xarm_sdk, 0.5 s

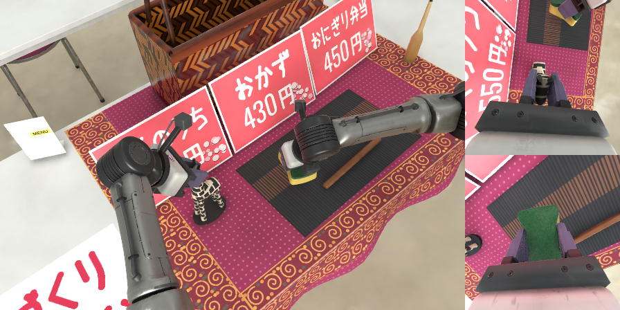R 613 -15 784, 38 -14 -91, -35 -94 0, 50. L 674 222 880, -1 -64 -77, -100 1 0, 22. Camera 253 377 1509, 52 -31 -80, -60 -80 -8
right.set_servo_cartesian([612.5, -14.8, 784.1, 180.0, -24.0, -20.7])
right.set_gripper_position(451)
left.set_servo_cartesian([673.7, 222.0, 880.2, 179.7, -40.1, -90.6])
left.set_gripper_position(199)

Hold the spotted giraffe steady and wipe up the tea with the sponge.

right.set_servo_cartesian([661.5, -124.7, 783.2, 180.0, -24.0, -31.0])
right.set_gripper_position(440)
left.set_servo_cartesian([673.7, 221.5, 880.1, 179.7, -40.0, -90.6])
left.set_gripper_position(188)
